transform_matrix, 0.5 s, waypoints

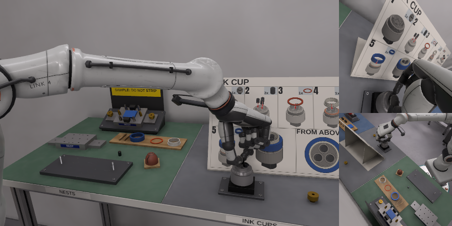R 635 -265 959, -2 -17 -98, 99 -15 0, 0, tips 25 51 155, 27 77 157, 9 64 89, -15 61 79, -32 60 72. Camera -6 -560 1350, 72 62 -33, 64 -77 -6
matrix: 0.151 0.988 -0.022 0.635 0.973 -0.152 -0.174 -0.265 -0.176 0.005 -0.984 0.959; gripper: 0.000; thumb: 0.025 0.051 0.155; index: 0.027 0.077 0.157; middle: 0.009 0.064 0.089; ring: -0.015 0.061 0.079; little: -0.032 0.060 0.072

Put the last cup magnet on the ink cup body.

matrix: 0.150 0.988 -0.023 0.634 0.973 -0.152 -0.175 -0.263 -0.176 0.004 -0.984 0.962; gripper: 0.013; thumb: 0.025 0.040 0.155; index: 0.025 0.091 0.156; middle: 0.009 0.062 0.099; ring: -0.014 0.058 0.087; little: -0.031 0.056 0.077
